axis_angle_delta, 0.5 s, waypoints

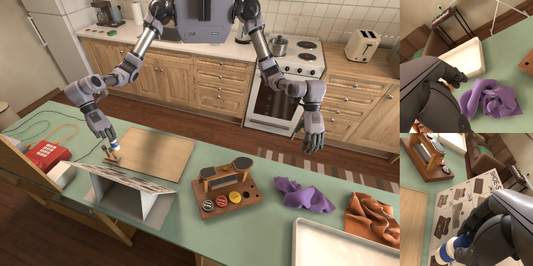R 577 -421 269, 0 0 -100, 71 70 0, 14, tips 14 30 124, 21 59 126, 5 58 125, -12 43 56, -28 40 51. L 591 423 255, 0 0 -100, -100 0 0, 96, tips 15 12 123, 26 -105 124, 5 -106 125, -16 -106 122, -40 -102 103. Base. Camera 1157 -13 892, -69 -1 -72, -1 100 -1

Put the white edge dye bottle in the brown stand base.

right position: 0.0 0.1 0.0; gripper: 0.0; thumb: 0.2 1.6 -0.5; index: -0.1 -1.2 -0.4; middle: 0.0 -0.5 -0.2; ring: 0.0 -0.1 0.1; little: 0.0 0.0 0.0
left position: 0.1 0.1 0.1
base: 4.0 8.6 15.4
